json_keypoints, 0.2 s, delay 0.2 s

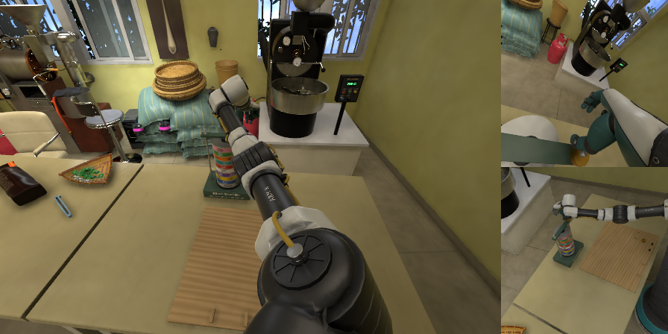R 431 -782 326, 1 -7 -100, 13 -99 7, 55, tips 18 14 124, 24 84 125, 6 84 125, -10 41 66, -22 39 59. Base. Head -62 38. Camera 34 -83 748, 37 -69 -63, -88 -47 0
{"arm": {"points": [430.2, -773.6, 446.2, 426.4, -744.2, 324.0, 436.3, -818.9, 329.0], "thumb": [18.3, 13.6, 124.0], "index": [23.8, 84.2, 124.9], "middle": [6.3, 83.9, 124.9], "ring": [-10.2, 40.5, 66.0], "little": [-21.6, 39.4, 59.5]}, "base": [0.0, 0.0, 0.000], "head": [-1.078, 0.671]}

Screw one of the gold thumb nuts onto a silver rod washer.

{"arm": {"points": [419.7, -782.5, 446.8, 415.6, -751.7, 324.4, 426.0, -829.6, 329.8], "thumb": [9.8, 10.0, 124.3], "index": [23.7, 84.4, 124.9], "middle": [6.3, 84.1, 124.9], "ring": [-10.2, 40.2, 65.4], "little": [-21.3, 39.5, 59.6]}, "base": [0.0, 0.1, 0.000], "head": [-1.076, 0.670]}
